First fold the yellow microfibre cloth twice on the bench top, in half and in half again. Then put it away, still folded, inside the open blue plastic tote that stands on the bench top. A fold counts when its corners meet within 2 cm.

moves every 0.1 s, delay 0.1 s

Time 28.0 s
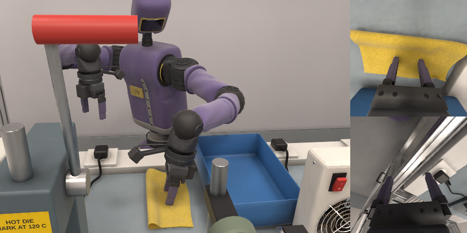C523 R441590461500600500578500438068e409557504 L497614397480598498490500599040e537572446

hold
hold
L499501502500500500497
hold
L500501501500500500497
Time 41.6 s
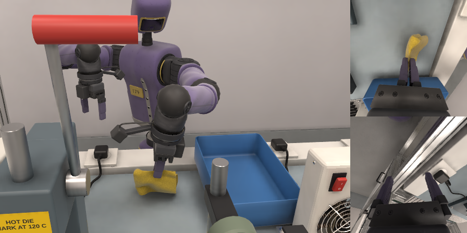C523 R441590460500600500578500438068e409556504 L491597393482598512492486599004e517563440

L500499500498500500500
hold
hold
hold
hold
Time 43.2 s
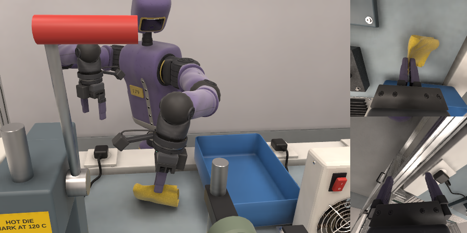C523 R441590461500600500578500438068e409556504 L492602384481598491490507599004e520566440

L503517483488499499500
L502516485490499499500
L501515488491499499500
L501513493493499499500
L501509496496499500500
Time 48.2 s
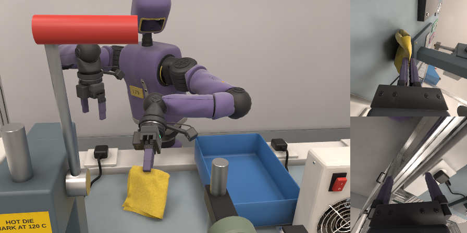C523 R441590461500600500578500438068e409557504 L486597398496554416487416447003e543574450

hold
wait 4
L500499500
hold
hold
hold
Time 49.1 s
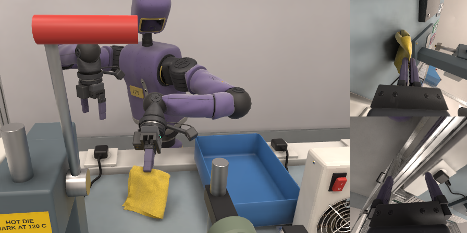C523 R441590461500600500578500438068e409557504 L486597397496554416487416447003e543574450

L502504512504499499500
L503509522509499498500
L503512523513499497500
L503514520517498496500e495497496
L502514516518498496500
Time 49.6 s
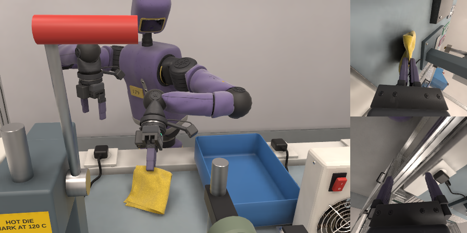C523 R441590461500600500578500438068e409557504 L487603406500569427485428432003e543573449

L501513512518498496500
L501512510519498496500
L501512509519498497500
L501512509517499497500
L501512508515499497500
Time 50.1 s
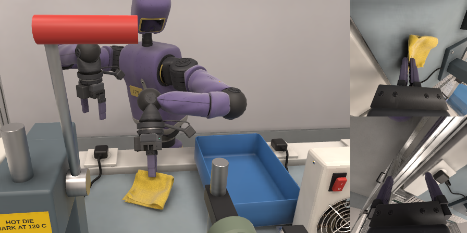C523 R441590461500600500578500438068e409557504 L488610411508589455483457412003e538573447

L501507505510499498500
hold
hold
L500498501499500500525
hold
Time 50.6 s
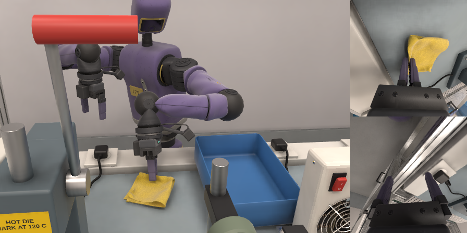C523 R441590461500600500578500438068e409557504 L488612411510592463483465408003e537574446

L500498501
L500496502
L500490503502500500500
L500485504504500500500
L499484504506499499500
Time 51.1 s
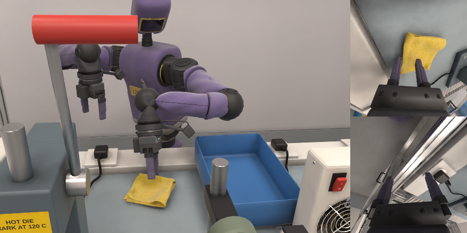C523 R441590461500600500578500438068e409557504 L488608412509593465483467407028e536573446

L497485503508499498500
L494489502508499499500
L494492501507500499500
hold
L499498501
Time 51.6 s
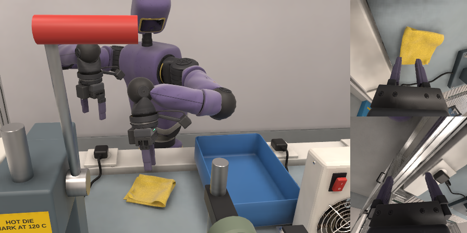C523 R441590460500600500578500438068e409557504 L486603412512597478483480404028e531572443

hold
L500499502
L500500503501500500500
L500505506505502499500
L500510509509505498500
L501514508509505498500
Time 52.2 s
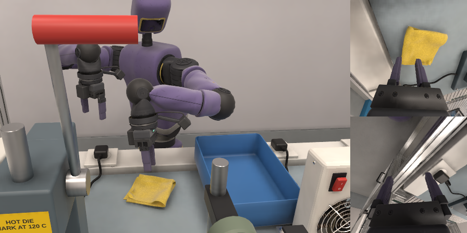C523 R441590461500600500578500438068e409557504 L486606414513598484479487403028e530572443

L501515507506504499500
L501513504503502499500
L501511503
L500509502
L500506501
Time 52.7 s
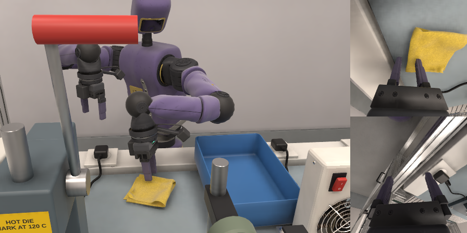C523 R441590461500600500578500438068e409557504 L486613415514598490476493403028e530575443

L500502501
hold
hold
L500499502500500500497
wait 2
L500499501500500500497
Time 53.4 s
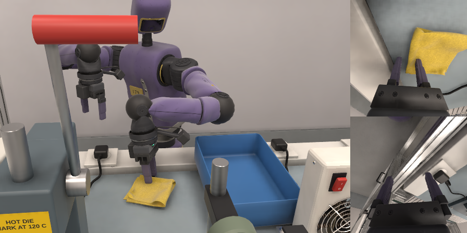C523 R441590461500600500578500438068e409557504 L486614415514598490476493403025e530575443

hold
L500499502500500500497
hold
L500500502500500500497
hold
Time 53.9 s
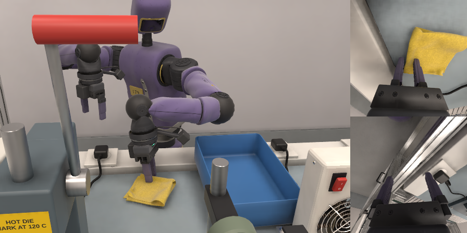C523 R441590461500600500578500438068e409557504 L486614415514598490476494403017e530575443

L500499501500500500497
hold
L500499502499500500497
hold
L500500502500500500497
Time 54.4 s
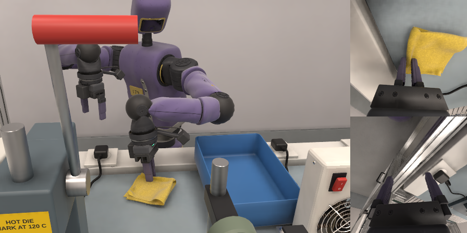C523 R441590461500600500578500438068e409557504 L486614415514598489476493403011e531575443

hold
hold
hold
hold
L500494501
L499483499
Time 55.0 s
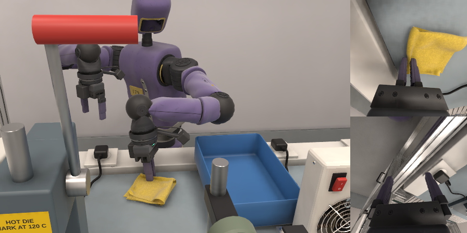C523 R441590461500600500578500438068e409557504 L486613415514598490476493403007e530575443

L499472498499500500497
L500464497e494484497
L501462496497500501500e496480498
L503464494494499502500e500479500
L505468494491498502500e502481501
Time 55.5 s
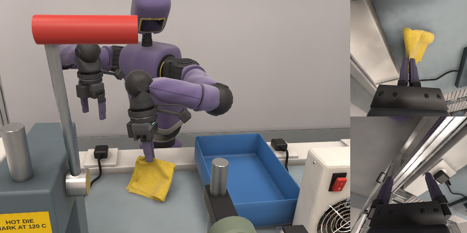C523 R441590461500600500578500438068e409557504 L487595412512598485476488404003e529566443

L505472494490498502500e502487501
L504478495491498501500e501490503
L504483496493499501500e502492502
L503489498495499501500e501495501
L501495500
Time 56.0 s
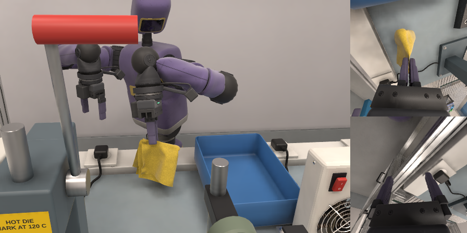C523 R441590461500600500578500438068e409557504 L489584409510595471480474406003e532560444

L500498501499500500500
hold
hold
hold
hold
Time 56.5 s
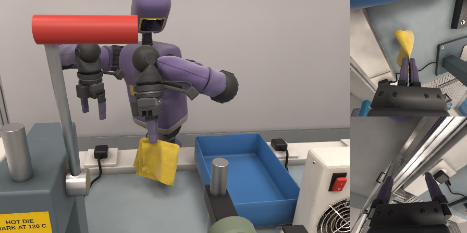C523 R441590461500600500578500438068e409556504 L489584409510595471480473406003e532560444

hold
hold
hold
hold
hold
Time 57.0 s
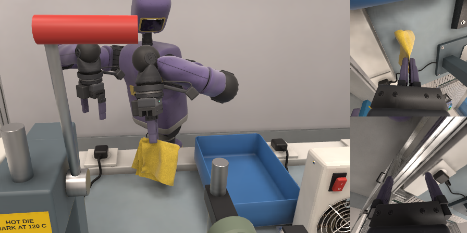C523 R441590461500600500578500438068e409556504 L489584409510595471480473406003e532560444

hold
hold
L500499502
hold
hold
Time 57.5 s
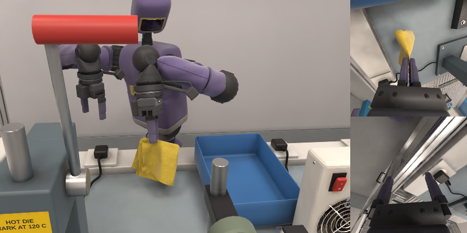C523 R441590461500600500578500438068e409556504 L489584409510595471480473406003e532560444

hold
hold
hold
hold
hold
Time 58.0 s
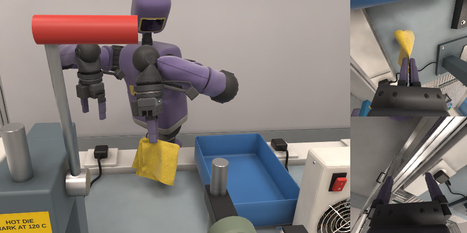C523 R441590461500600500578500438068e409556504 L489584409510595471480473406003e532560444

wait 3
L504487500496499498500
L509474498492498496500e497488501
L516464495489496494500e501479505
L525460492487495494500e506476509
L535467490486495494500e515487511
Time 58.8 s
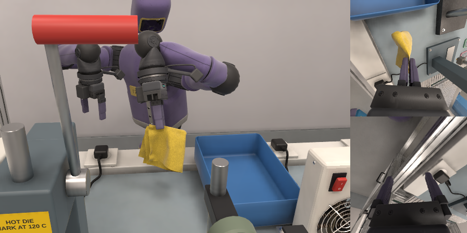C523 R441590461500600500578500438068e409557504 L496570406519589457482460410003e534553447

L543478488485495495500
L548487486486496497500
L550493486489496498500
L550498486490495498500
L548503485489496499500
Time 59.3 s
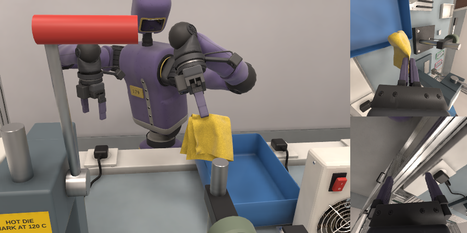C523 R441590460500600500578500438068e409557504 L522564397527576441487442420003e547558453

L544512484487497499500
L539521483485497499500
L528531484483498499500
L517537488482501499500e516526523
L508536491485503499500e512523520
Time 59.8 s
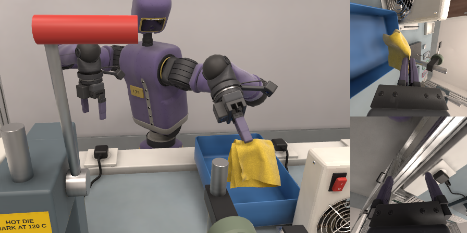C523 R441590461500600500578500438068e409557504 L540577388530556423489422439003e558572465

L503531495489503499500
L499523507493502499500
L497515518
L497510524500501501500
L497508526503500501500
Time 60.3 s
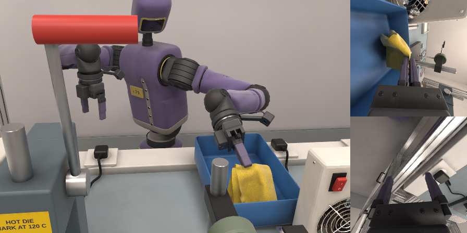C523 R441590461500600500578500438068e409557504 L539589392527547416487416448003e563579474

L497507523505499501500
L498506517506498502500
L499503510
hold
L500499502
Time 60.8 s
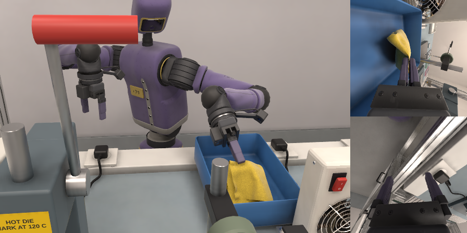C523 R441590461500600500578500438068e409557504 L538592399528553420490419442003e564580476

hold
hold
hold
L499504511506499502500
L498509520512497504500
L497511521515496505500
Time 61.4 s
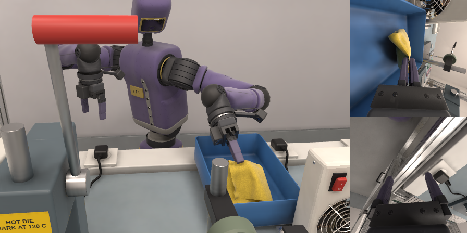C523 R441590461500600500578500438068e409557504 L538594403528561426493424435003e564580477

L497512519516497506500
L498513516517497506500
L498514514517497506500
L498515512517497505500
L499516511517497505500
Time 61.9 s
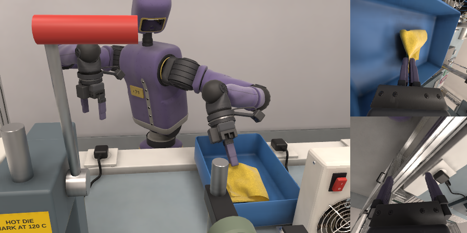C523 R441590461500600500578500438068e409557504 L537602411524583450504448415002e563579474

L499516510516498506500
L499513508514499505500e496500492
L500507505508499503500
hold
L499499502501500500500
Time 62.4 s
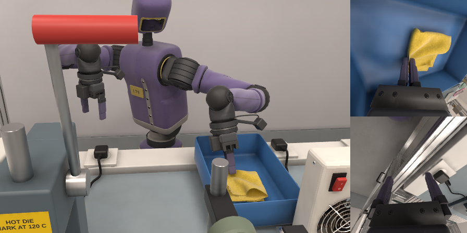C523 R441590461500600500578500438068e409557504 L537608414519593468509466406002e562579472

hold
hold
L500499501500500500532
L500498501
hold
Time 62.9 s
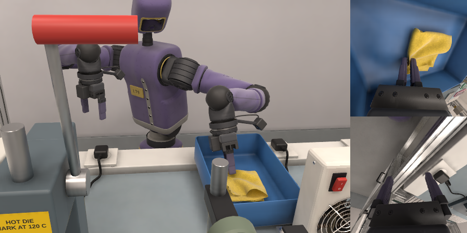C523 R441590461500600500578500438068e409557504 L537608414519593469509467406021e562578471

L500496502
L501491503502500500500
L502485504505499501500
L503483504507499501500
L503484504508500501500
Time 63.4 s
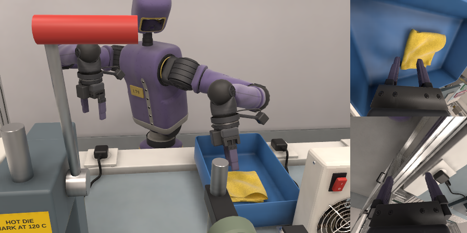C523 R441590461500600500578500438068e409557504 L538602415519595475510473404034e561576469

L504487504508499501500
L504490504507499500500
L502494503504500500500
hold
hold
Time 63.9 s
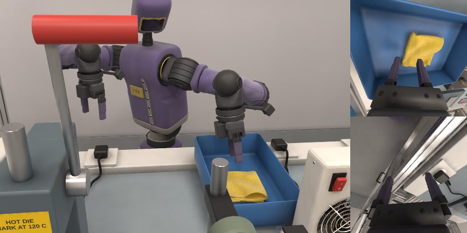C523 R441590461500600500578500438068e409557504 L539598416518597485511483402034e559574466

L501506501504505500497
L502512500507509500500
L502515500507509501500
L501515501505506501497
L501514502502503500500
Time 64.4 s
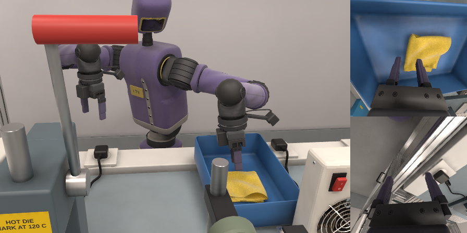C523 R441590460500600500578500438068e409557504 L540605415516599493499493400028e559573466

L500511502
L500509502
L500506501
L500503501
L500501502500500500497
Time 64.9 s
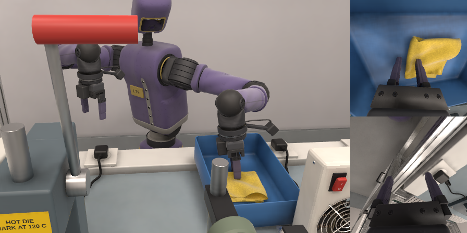C523 R441590461500600500578500438068e409556504 L540609415516598493498493400028e559574467

hold
hold
hold
hold
L500500501499500500497
hold
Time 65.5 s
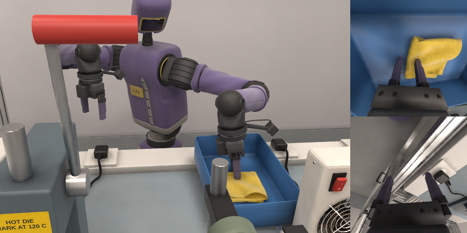C523 R441590461500600500578500438068e409557504 L540609415516599494498494400023e559574467

L500499500499500500497
hold
L500499501500500500497
hold
L499499502500500500497
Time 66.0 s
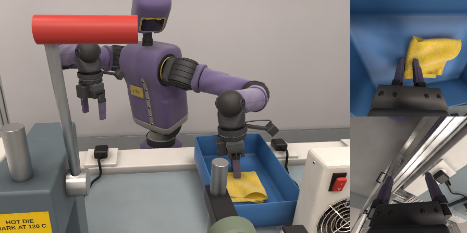C523 R441590460500600500578500438068e409557504 L540610415516599493498494400017e559574467

hold
L500499502499500500497
hold
L500499502500500500497
hold
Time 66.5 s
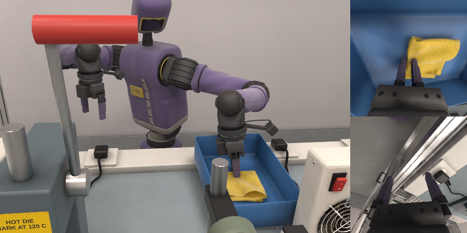C523 R441590461500600500578500438068e409557504 L540609415516598493498493400007e560574467

L500499501500500500497
hold
L500500502
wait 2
L500488500498500500508
L500475497496500500500
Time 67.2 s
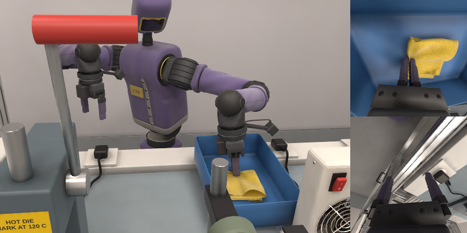C523 R441590460500600500578500438068e409557504 L540607415516598492498492400003e560574467

L499466493492500500500
L499462489488500500500
L500463485485499500500
L500468482483498499500
L500476480481498499500
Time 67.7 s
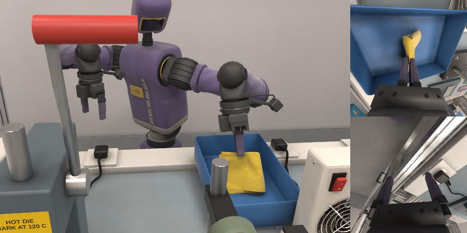C523 R441590461500600500578500438068e409557504 L540589407516594470500470405003e558571464

L500483480481498500500
L500489481481498500500
L500492481481498499500
L500494482483498499500
L500496485486498499500
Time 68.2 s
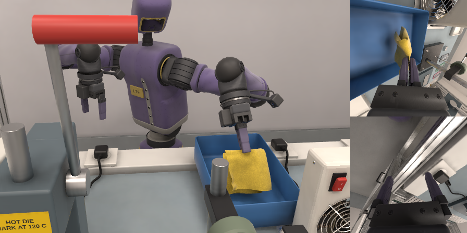C523 R441590461500600500578500438068e409557504 L540584396518579441503440420003e559572466

L500497492491499499500
L500498499496500500500
hold
hold
hold
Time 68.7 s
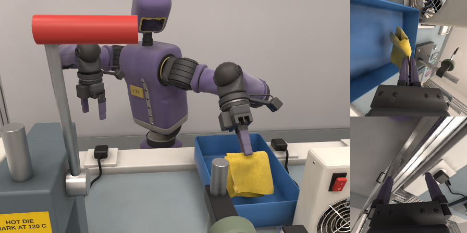C523 R441590461500600500578500438068e409557504 L540583394519574435503434425003e560572466

hold
L500502495493500499500
L501504490486500499500
L501505490483501499500e504511509
L500506493482501499500
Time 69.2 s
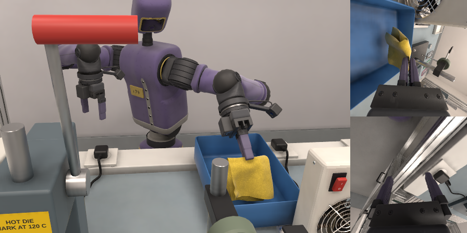C523 R441590461500600500578500438068e409557504 L540585390520562424502422437003e561575469

L499507496482501499500
L499509500484502499500
L499510508488502500500
L498511515492501500500
L497511519
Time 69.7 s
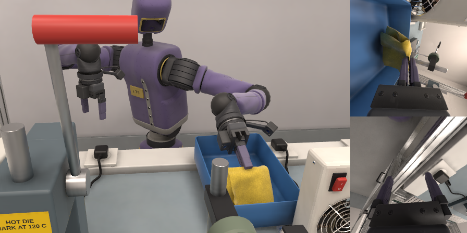C523 R441590461500600500578500438068e409557504 L540591391518540410500409459003e564581478

L497510520501500500500
L498508517505500501500
L498507514508499501500
L499504509506499500500
hold
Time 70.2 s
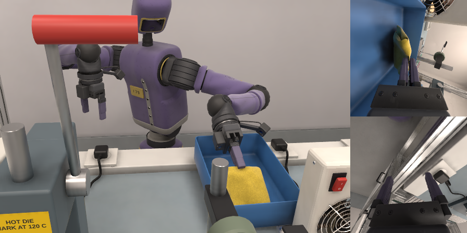C523 R441590461500600500578500438068e409557504 L538595399519547414501412453003e565582483

hold
hold
L500504507507499500500
L500509512514499499500
L500511513516498499500
L500512513516498499500
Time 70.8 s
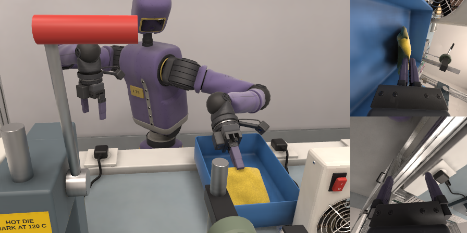C523 R441590461500600500578500438068e409557504 L538598402520558421501419441003e565580481

L500511512516498500500
L501511512516498500500
L500511511516498500500
L500510510516498501500e494497485
L500509509516498502500
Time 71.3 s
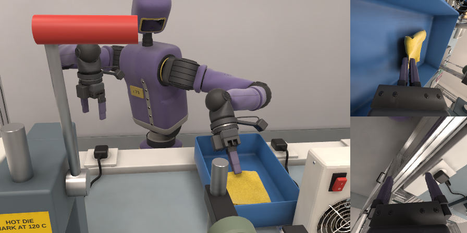C523 R441590461500600500578500438068e409557504 L539605408523579443503440420003e564578476

L499508509515498502500
L499505506509499501500
hold
hold
hold
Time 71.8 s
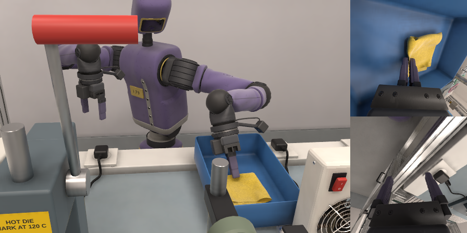C523 R441590461500600500578500438068e409557504 L539608410523588458506455411003e563577473

L500498501500500500511
L500497501
L500496501
L500495502
L498490503504499504500
L495484503509499508500
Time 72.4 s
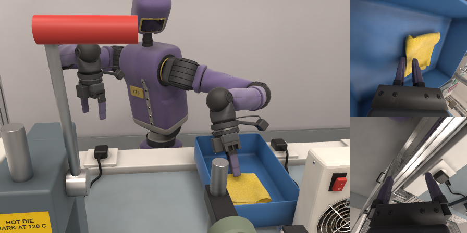C523 R441590461500600500578500438068e409557504 L538606410521589460508458410014e563576472

L493484503511500511500
L491487503511501513500
L489490502511502514500
L488491501510502514500
L488492501508502514500
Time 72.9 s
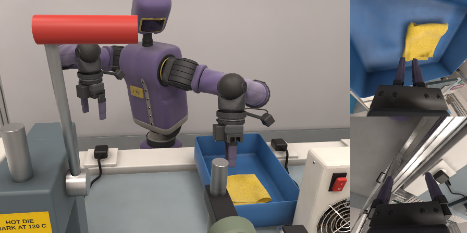C523 R441590461500600500578500438068e409557504 L533599411497598480513481403014e560573467

L488493501507501513500
L493496502505501508500
L498498502
hold
hold
hold
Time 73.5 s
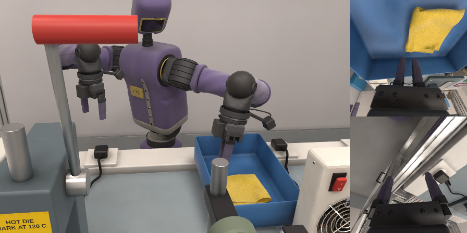C523 R441590461500600500578500438068e409557504 L530598411485598488513490401014e558572465

hold
hold
L500500502
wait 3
L500501490501500500522
L501503478502500500500
